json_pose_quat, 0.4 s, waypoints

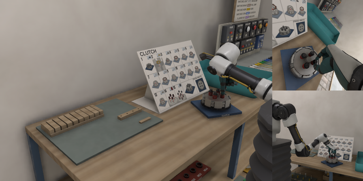R 469 -396 95, 1 1 -100, 25 -97 -1, 6, tips 14 32 124, 17 61 124, 6 45 62, -11 43 56, -22 42 51. Base. Camera -14 593 512, 68 -63 -37, -68 -73 -1
{"arm": {"position": [0.469, -0.396, 0.095], "rotation": [0.003, -0.992, -0.126, -0.005], "gripper": 0.006, "thumb": [0.014, 0.032, 0.124], "index": [0.017, 0.061, 0.124], "middle": [0.006, 0.045, 0.062], "ring": [-0.011, 0.043, 0.056], "little": [-0.022, 0.042, 0.051]}, "base": [0.000, 0.000, 0.000]}

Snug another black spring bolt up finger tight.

{"arm": {"position": [0.469, -0.397, 0.096], "gripper": 0.009, "thumb": [0.015, 0.029, 0.124], "index": [0.016, 0.062, 0.125], "middle": [0.006, 0.043, 0.069], "ring": [-0.011, 0.042, 0.061], "little": [-0.021, 0.040, 0.056]}}
